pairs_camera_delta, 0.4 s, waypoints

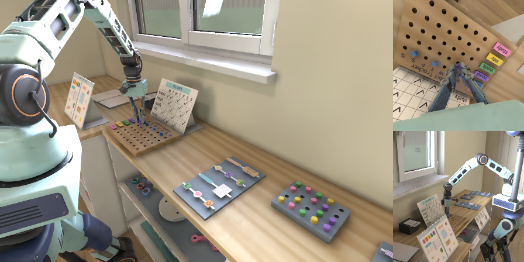R -268 -59 1066, 2 87 49, -100 -3 9, 14. Base. Camera 1281, -2 -88 -48

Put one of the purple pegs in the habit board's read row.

position x=+2 y=+6 z=+3 rotation rx=+0.0 ry=-0.4 rz=-0.2 grip=-6 | base forward=+0 left=+0 turn_left=+0.0
